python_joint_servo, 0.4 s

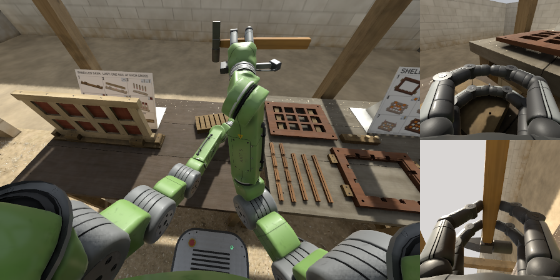R joints -31 1 64 95 124 82 -20, 599 -31 1225, 100 2 5, 5 -12 -99, 19, tips 20 -15 146, 18 20 146, -18 14 144, -18 -18 147. L joints -20 33 7 42 98 -24 1, 765 -150 802, 75 -66 -11, -66 -75 -1, 0, tips 18 6 130, 18 -6 130, -18 -6 129, -18 5 129. Torso joints 563. Base. Head 6 53. Camera 108 8 1402, 60 6 -80, 10 -99 0
right.servo_j([-0.546, 0.010, 1.118, 1.654, 2.167, 1.435, -0.344])
right.gripper.move(0.019)
right.move_thumb(0.020, -0.015, 0.146)
right.move_index(0.018, 0.020, 0.146)
right.move_middle(-0.018, 0.014, 0.144)
right.move_ring(-0.018, -0.018, 0.147)
left.servo_j([-0.354, 0.585, 0.127, 0.732, 1.714, -0.421, 0.010])
left.gripper.move(0.000)
left.move_thumb(0.018, 0.006, 0.130)
left.move_index(0.018, -0.006, 0.130)
left.move_middle(-0.018, -0.006, 0.129)
left.move_ring(-0.018, 0.005, 0.129)
torso.move(0.563)
base.move(0.000, 0.000, 0.000)
head.move(0.101, 0.920)

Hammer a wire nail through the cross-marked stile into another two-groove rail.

right.servo_j([-0.547, 0.011, 1.118, 1.655, 2.166, 1.436, -0.341])
right.gripper.move(0.004)
right.move_thumb(0.020, 0.017, 0.127)
right.move_index(0.015, -0.024, 0.119)
right.move_middle(-0.021, -0.027, 0.114)
right.move_ring(-0.021, 0.025, 0.120)
left.servo_j([-0.355, 0.540, 0.210, 0.732, 1.619, -0.420, 0.112])
left.move_thumb(0.018, 0.004, 0.128)
left.move_index(0.018, -0.001, 0.128)
left.move_middle(-0.018, -0.002, 0.127)
left.move_ring(-0.018, 0.002, 0.127)
